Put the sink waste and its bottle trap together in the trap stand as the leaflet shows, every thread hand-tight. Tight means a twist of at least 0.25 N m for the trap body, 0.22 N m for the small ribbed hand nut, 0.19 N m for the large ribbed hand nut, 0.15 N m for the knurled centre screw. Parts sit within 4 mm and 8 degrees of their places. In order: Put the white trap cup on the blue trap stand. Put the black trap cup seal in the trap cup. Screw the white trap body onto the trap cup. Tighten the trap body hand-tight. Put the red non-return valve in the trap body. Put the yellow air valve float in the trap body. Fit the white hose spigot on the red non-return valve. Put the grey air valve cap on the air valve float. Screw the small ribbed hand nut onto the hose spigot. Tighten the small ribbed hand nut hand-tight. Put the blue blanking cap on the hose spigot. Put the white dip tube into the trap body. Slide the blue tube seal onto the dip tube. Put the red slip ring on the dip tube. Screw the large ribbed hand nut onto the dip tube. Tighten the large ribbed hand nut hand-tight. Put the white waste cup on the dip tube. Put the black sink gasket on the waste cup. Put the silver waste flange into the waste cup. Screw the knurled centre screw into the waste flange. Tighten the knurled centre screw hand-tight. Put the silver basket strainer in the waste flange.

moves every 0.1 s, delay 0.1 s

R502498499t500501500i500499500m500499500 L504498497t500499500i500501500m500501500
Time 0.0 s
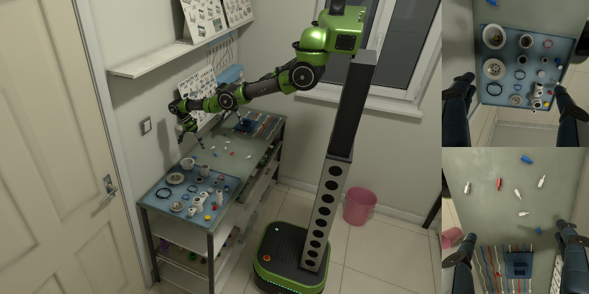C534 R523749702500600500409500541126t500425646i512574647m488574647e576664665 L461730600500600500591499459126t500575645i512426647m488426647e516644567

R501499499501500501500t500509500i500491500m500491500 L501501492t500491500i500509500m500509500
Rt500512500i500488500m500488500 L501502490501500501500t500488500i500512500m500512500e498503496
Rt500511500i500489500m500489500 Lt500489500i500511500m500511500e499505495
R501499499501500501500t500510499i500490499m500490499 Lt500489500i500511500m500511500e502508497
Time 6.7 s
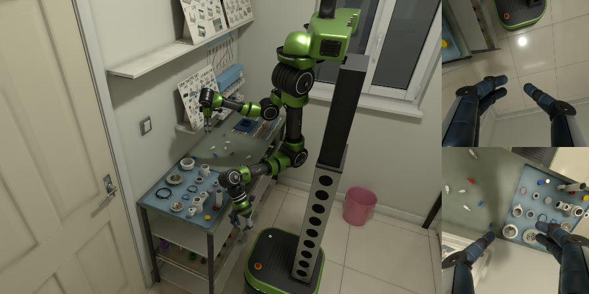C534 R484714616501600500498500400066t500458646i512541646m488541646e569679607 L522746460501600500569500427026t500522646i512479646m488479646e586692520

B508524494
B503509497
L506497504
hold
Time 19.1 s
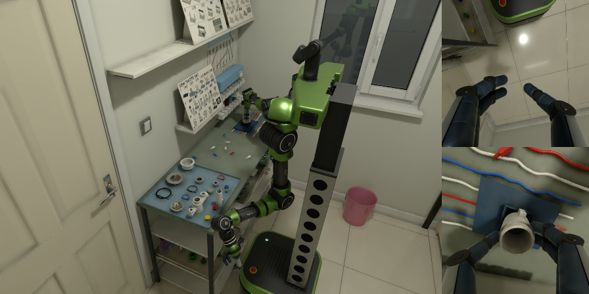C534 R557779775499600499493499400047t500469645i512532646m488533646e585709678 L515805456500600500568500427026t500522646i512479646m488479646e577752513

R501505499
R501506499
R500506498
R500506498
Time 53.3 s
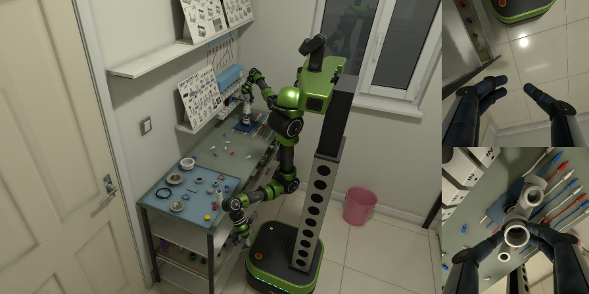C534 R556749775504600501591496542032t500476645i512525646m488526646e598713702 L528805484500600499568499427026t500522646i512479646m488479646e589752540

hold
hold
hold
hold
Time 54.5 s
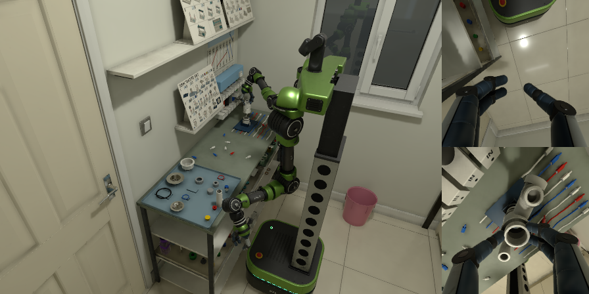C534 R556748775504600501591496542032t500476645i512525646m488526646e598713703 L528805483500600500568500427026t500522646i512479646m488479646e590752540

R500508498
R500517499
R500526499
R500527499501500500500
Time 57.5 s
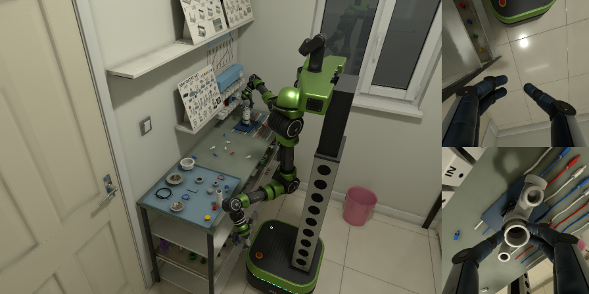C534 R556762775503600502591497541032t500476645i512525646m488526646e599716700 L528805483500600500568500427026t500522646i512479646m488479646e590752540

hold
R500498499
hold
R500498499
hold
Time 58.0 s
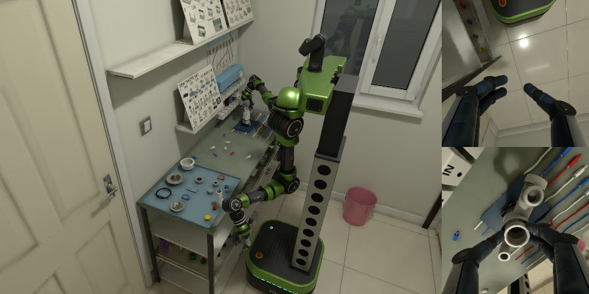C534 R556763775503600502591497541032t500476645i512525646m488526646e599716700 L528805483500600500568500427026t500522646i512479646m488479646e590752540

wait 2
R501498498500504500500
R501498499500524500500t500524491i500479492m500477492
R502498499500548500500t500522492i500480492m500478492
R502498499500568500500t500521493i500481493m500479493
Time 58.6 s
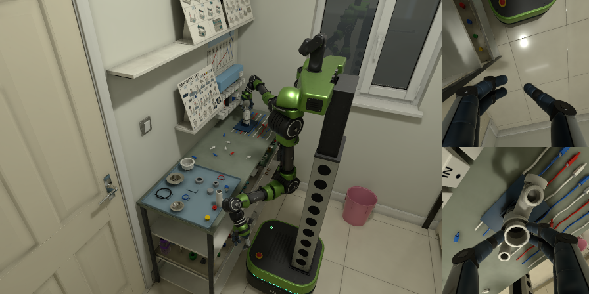C534 R556763775503600501593496536032t500476645i512525646m488526646e600717699 L528805483500600500568499427026t500522646i512479646m488479646e590752540

R502499499501577500500m500480493
R502499499501581501500t500520494i500482494
R502499499501578501500m500481494
R501498499502557501500
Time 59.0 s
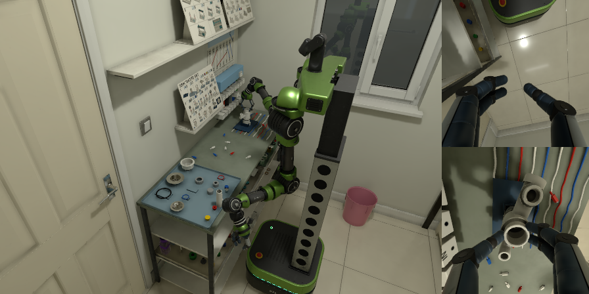C534 R557763775504600498592495461033t500475645i512524646m488526646e601727691 L528805483500600500568500427026t500522646i512479646m488479646e590752540

R500498499502533500500
Ri500483494
Rm500482494
Rt500520493
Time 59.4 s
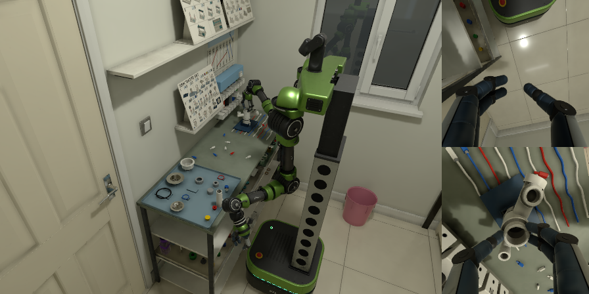C534 R557763775502600498563497422033t500475645i512524646m488525646e600730686 L528805483500600500568499427026t500522646i512479646m488479646e590752540

hold
R501499498t500515495i500487496m500486496
R501499498500499500500t500505499i500496499m500495499
R501499498500497500500t500499500i500501500m500501500
R500499498499495500500t500498500i500502500m500502500
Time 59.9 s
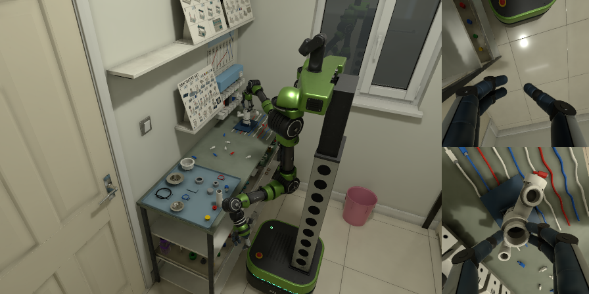C534 R557763775502600498562497421033t500475645i512524646m488525646e600730686 L528805483500600500568500427026t500522646i512479646m488479646e590752540

R500499498500490501500t500497500i500503500m500503500
R499499498500472502500i500503500m500503500
R499499497501452503500t500498500
R499498498501436503500i500501500m500501500
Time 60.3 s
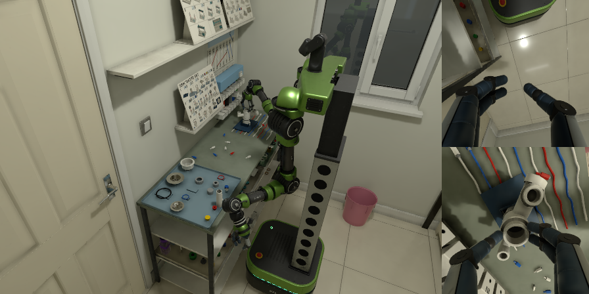C534 R557763775502600498571497429040t500471645i512528646m488529647e601730687 L528805483500600500568500427026t500522646i512479646m488479646e590752540

R500499498501428503500
R499498499501424502500t500499500
R500498499500423502500
R499497498500422502500i500501500
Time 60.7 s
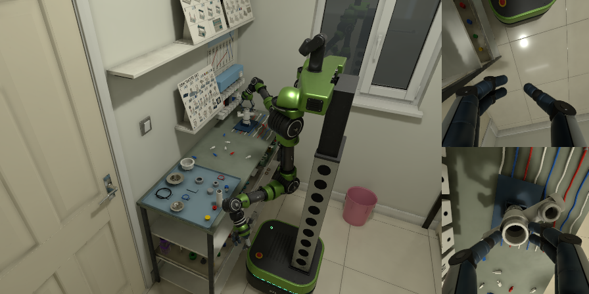C534 R556763774502600500600498494042t500470645i512529646m488530647e602725693 L528805483500600500568500427026t500522646i512479646m488479646e590752540

R500497497499426502500
R499497497499446502500
hold
R500497497499487501500
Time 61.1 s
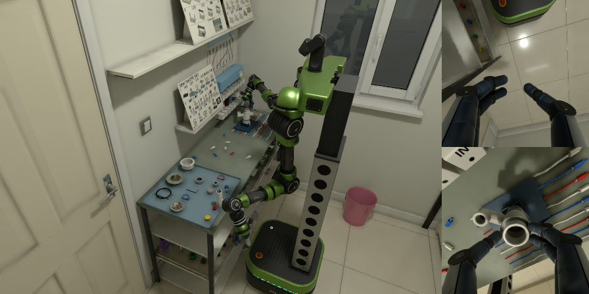C534 R556763774500600501575499566043t500469645i512529646m488530647e598711704 L528805483500600500568500427026t500522646i512479646m488479646e590752540

hold
hold
R500499499
R500499499
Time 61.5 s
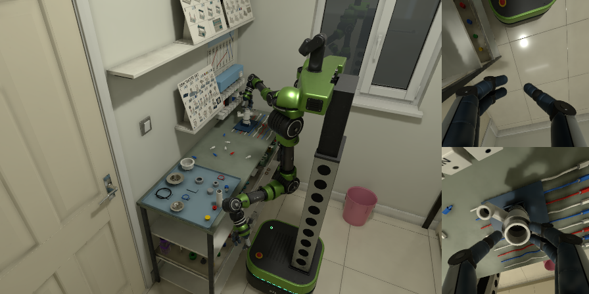C534 R556762774500600500567501574043t500469645i512530646m488530647e598708706 L528805483500600500568500427026t500522646i512479646m488479646e590752540

hold
Rt500504500i500496500m500496500
R500499499500501500500t500505500m500495500
R500499499500503500500t500505500i500499500m500495500
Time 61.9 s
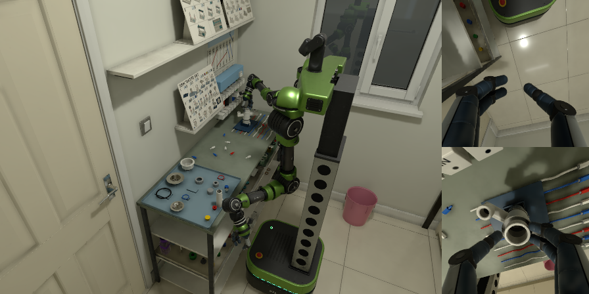C534 R556763774500600500567501574041t500471645i512529646m488528647e598708706 L528805483500600500568500427026t500522646i512479646m488479646e590752540

R500499499500504500500t500505500i500502500m500501500
R500499498500508500500t500505499i500496500m500495499
R500500499500527500500i500495499
R500500499501548500500t500505498i500492499m500492498
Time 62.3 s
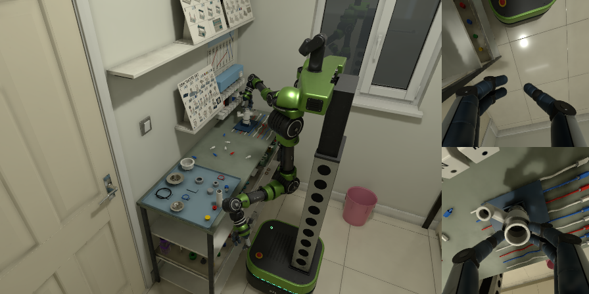C534 R556762774500600500571500570036t500475646i512528647m488528647e598708705 L528805483500600500568500427026t500522646i512479646m488479646e590752540

R500500499500565500500t500507498m500491498
R500499499500574501500t500508498i500493499
R500499499500577501500m500491498
R500499499501578501500t500510497i500492498
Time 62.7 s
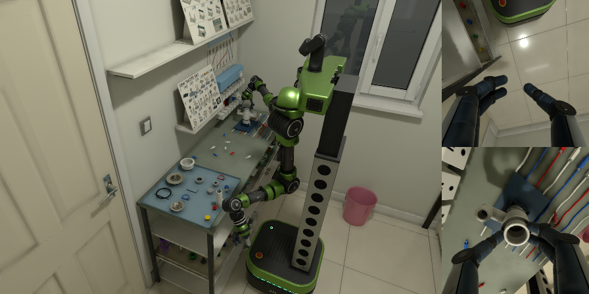C534 R556763774501600500598499521035t500475645i512527646m488526646e601720698 L528805483500600500568500427026t500522646i512479646m488479646e590752540

R500499499501578501500
R500499499502575501500t500511497i500491498m500491498
R499499500502555502500
R499499500502532501500t500513496i500489497m500489497
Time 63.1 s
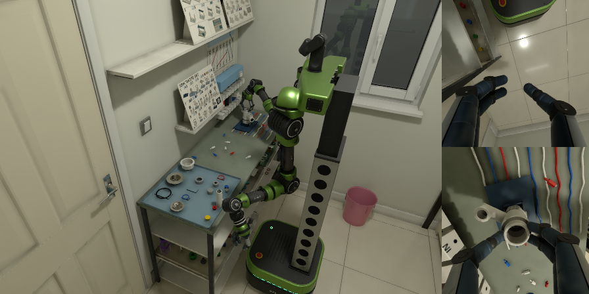C534 R556763774501600499575499434034t500475645i512527646m488526647e601730688 L528805483500600500568500427026t500522646i512479646m488479646e590752540

hold
Rt500514496i500488497m500488497
Rt500515495i500487497
hold
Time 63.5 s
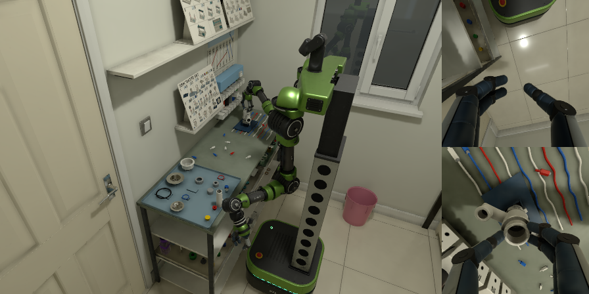C534 R556763775500600500562500421034t500475645i512527646m488526646e601731685 L528805483500600500568500427026t500522646i512479646m488479646e590752540

Rt500512496i500490497m500490497
R501499499501499500500t500504499i500496499m500497499
R501499499500497500500t500499500i500501500m500501500
R501499499500495500500t500498500i500502500m500502500
R501499499500490500500t500497500i500503500m500503500
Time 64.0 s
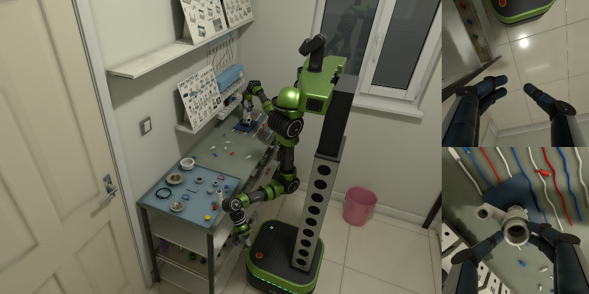C534 R556763775500600500563500422036t500474645i512528646m488527646e600731685 L528805483500600500568500427026t500522646i512479646m488479646e590752540

R500499498500472500500i500503500m500503500
R500499498500452500500t500498500i500502500
R500499498500435500500i500499500
R500498499500427501500i500499500
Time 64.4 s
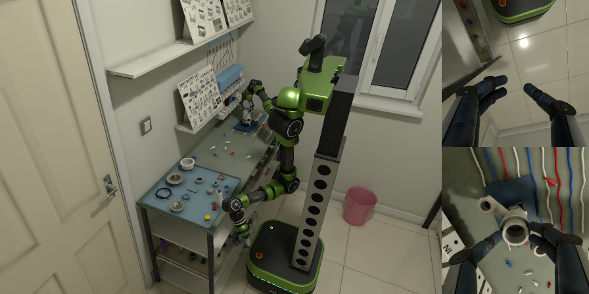C534 R556763774501600500585499447042t500471645i512530646m488529646e601730687 L528805483500600500568500427026t500522646i512479646m488479646e590752540

R500498499500424502500
R500497499499423502500t500499500
R500497498499423502500
R500497497499427502500
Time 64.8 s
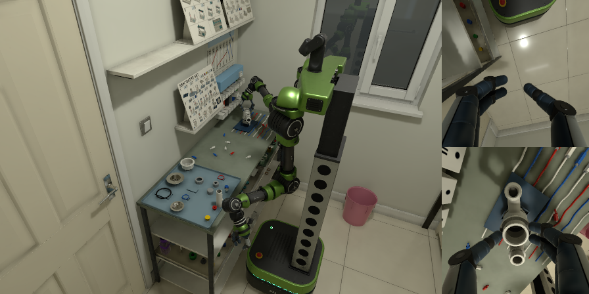C534 R556763774502600500599498515042t500471645i512530646m488530646e601721696 L528805483500600500568500427026t500522646i512479646m488479646e590752540

R500497497499446502500t500499500
hold
hold
R500498498
